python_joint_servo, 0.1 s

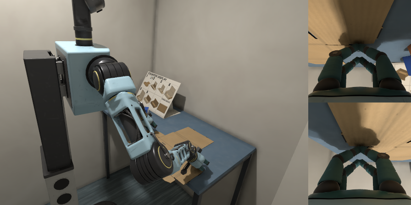R joints 2 51 -38 97 7 -31 -41, 502 -295 827, 71 8 -70, -11 99 0, 0, tips 19 -2 130, 19 6 131, -19 5 130, -19 -4 130. L joints 36 33 -83 99 5 -69 -3, 465 111 825, 58 6 -82, -10 99 0, 0, tips 19 2 129, 19 -7 131, -19 -5 130, -19 4 130. Torso joints 810. Base. Camera -121 -760 1457, 51 76 -39, 84 -54 6
right.servo_j([0.038, 0.886, -0.661, 1.694, 0.129, -0.541, -0.711])
right.gripper.move(0.000)
right.move_thumb(0.019, -0.002, 0.130)
right.move_index(0.019, 0.006, 0.131)
right.move_middle(-0.019, 0.005, 0.130)
right.move_ring(-0.019, -0.004, 0.130)
left.servo_j([0.635, 0.579, -1.447, 1.727, 0.086, -1.212, -0.053])
left.gripper.move(0.000)
left.move_thumb(0.019, 0.002, 0.129)
left.move_index(0.019, -0.007, 0.131)
left.move_middle(-0.019, -0.005, 0.130)
left.move_ring(-0.019, 0.004, 0.130)
torso.move(0.810)
base.move(0.000, 0.000, 0.000)

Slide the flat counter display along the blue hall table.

right.servo_j([0.036, 0.886, -0.662, 1.694, 0.129, -0.541, -0.711])
right.move_thumb(0.019, 0.027, 0.107)
right.move_index(0.019, -0.037, 0.091)
right.move_middle(-0.019, -0.036, 0.091)
right.move_ring(-0.019, 0.037, 0.091)
left.servo_j([0.633, 0.579, -1.449, 1.727, 0.086, -1.212, -0.054])
left.move_thumb(0.019, -0.027, 0.107)
left.move_index(0.019, 0.036, 0.091)
left.move_middle(-0.019, 0.036, 0.092)
left.move_ring(-0.019, -0.036, 0.092)
